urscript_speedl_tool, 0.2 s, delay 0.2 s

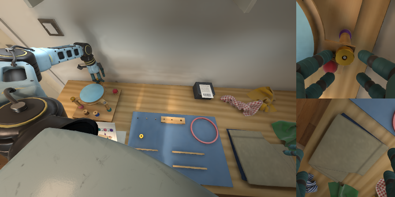R 542 434 5, 0 100 0, -52 0 85, 112, tips 19 -66 131, 19 66 131, -19 66 131, -19 -66 131. L -327 575 534, 7 100 1, -11 0 99, 33, tips 19 24 131, 19 -25 131, -19 -24 131, -19 24 131. Base. Head 29 57. Camera 717, 0 84 54, 100 0 0

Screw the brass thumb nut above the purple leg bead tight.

speedl(in_tool([0.000, 0.000, 0.000, 0.00, 0.00, 0.00]), a=5) # right
rq_move(0) # right
set_thumb([0.000, 0.000, 0.000]) # right
set_index([0.000, 0.000, 0.000]) # right
set_middle([0.000, 0.000, 0.000]) # right
set_ring([0.000, 0.000, 0.000]) # right
speedl(in_tool([0.003, 0.017, 0.004, -0.07, 0.00, -1.10]), a=5) # left
rq_move(180) # left
set_thumb([0.000, 0.000, 0.000]) # left
set_index([0.000, 0.000, 0.000]) # left
set_middle([0.000, 0.000, 0.000]) # left
set_ring([0.000, 0.000, 0.000]) # left
set_base([0.000, 0.000, 0.00])
set_head([0.00, 0.00])
